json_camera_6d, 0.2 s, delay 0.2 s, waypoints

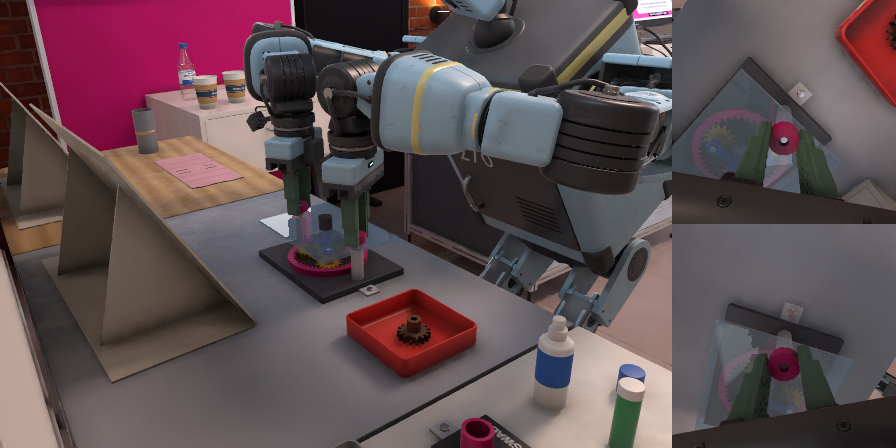R -62 -33 955, 4 92 38, 42 -36 83, 26. L 30 14 826, 4 92 38, -41 37 -83, 25. Base. Camera 413, -4 -92 -38
{"right": {"position": [-0.062, -0.033, 0.955], "rotation": [-0.907, -0.125, 0.403, 0.420, -0.360, 0.833], "gripper": 0.026}, "left": {"position": [0.030, 0.014, 0.826], "rotation": [0.910, 0.122, -0.397, -0.413, 0.366, -0.834], "gripper": 0.025}, "base": [0.000, 0.000, 0.000]}

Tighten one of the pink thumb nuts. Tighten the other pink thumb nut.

{"right": {"position": [-0.060, -0.032, 0.955], "rotation": [-0.973, -0.049, 0.226, 0.227, -0.378, 0.897], "gripper": 0.034}, "left": {"position": [0.030, 0.015, 0.827], "rotation": [0.974, 0.046, -0.221, -0.221, 0.383, -0.897], "gripper": 0.034}, "base": [0.000, 0.000, 0.000]}
